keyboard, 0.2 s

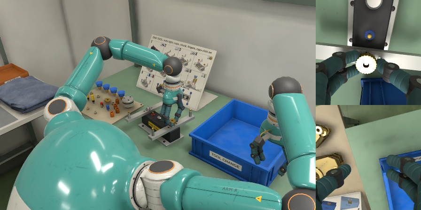R 291 591 625, 0 100 0, -61 0 79, 51, tips 0 -34 145, 12 34 147, -12 34 147. L 31 680 991, -1 100 -2, 74 3 67, 20, tips 0 18 145, 12 -20 146, -12 -19 146. Camera 774, -2 52 85, 100 4 0

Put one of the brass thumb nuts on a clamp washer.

L> d1 r1 s1 e23 x14
